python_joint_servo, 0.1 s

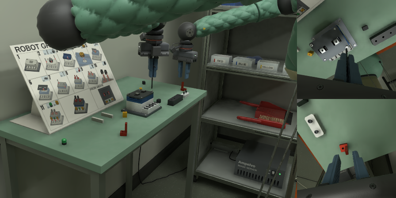R joints 80 35 -102 97 -101 73 -38, 776 -111 875, 0 0 -100, 98 21 0, 26. L joints 64 49 -78 118 71 -91 45, 656 179 943, 0 0 -100, -38 -92 0, 3. Torso joints 777. Base. Camera -242 906 1224, 74 -59 -32, -61 -79 4
right.servo_j([1.390, 0.617, -1.772, 1.692, -1.768, 1.281, -0.664])
right.gripper.move(0.026)
left.servo_j([1.110, 0.849, -1.359, 2.054, 1.234, -1.583, 0.777])
left.gripper.move(0.003)
torso.move(0.777)
base.move(0.000, 0.000, 0.000)

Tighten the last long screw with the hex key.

right.servo_j([1.391, 0.617, -1.772, 1.693, -1.767, 1.282, -0.664])
left.servo_j([1.074, 0.843, -1.314, 2.059, 1.214, -1.607, 1.261])
left.gripper.move(0.000)
torso.move(0.776)
